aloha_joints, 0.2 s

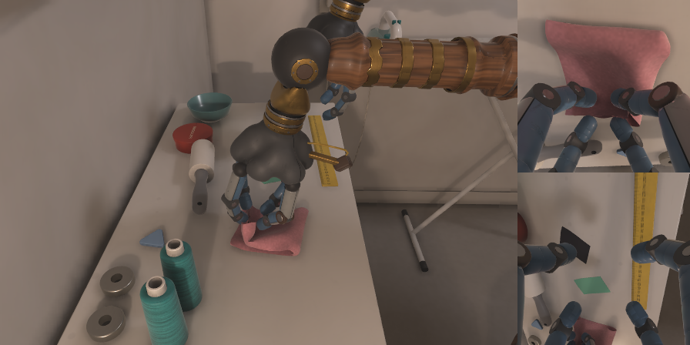R joints 46 80 -79 91 67 -88 -92, 837 -282 131, 31 0 -95, -67 71 -22, 90, tips 0 -55 179, 55 0 179, 0 54 179, -55 0 179. L joints -38 75 69 46 -62 -79 -55, 941 -16 42, 26 -3 -97, -62 77 -19, 30, tips 0 25 179, 25 0 179, 0 -25 179, -25 0 179. Torso joints 287. Camera 888 519 504, 7 -81 -58, -100 -6 -3
[-0.669, 1.313, 1.198, 0.808, -1.080, -1.383, -0.952, 0.15, 0.000, 0.025, 0.179, 0.025, 0.000, 0.179, 0.000, -0.025, 0.179, -0.025, 0.000, 0.179, 0.795, 1.392, -1.379, 1.584, 1.169, -1.530, -1.610, 0.46, 0.000, -0.055, 0.179, 0.055, 0.000, 0.179, 0.000, 0.054, 0.179, -0.055, 0.000, 0.179, 0.287]

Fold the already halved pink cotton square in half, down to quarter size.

[-0.669, 1.324, 1.191, 0.812, -1.082, -1.397, -0.953, 0.24, 0.000, 0.034, 0.179, 0.034, 0.000, 0.179, 0.000, -0.033, 0.179, -0.034, 0.000, 0.179, 0.795, 1.392, -1.379, 1.585, 1.169, -1.530, -1.610, 0.46, 0.000, -0.055, 0.179, 0.054, 0.000, 0.179, 0.000, 0.054, 0.179, -0.054, 0.000, 0.179, 0.287]
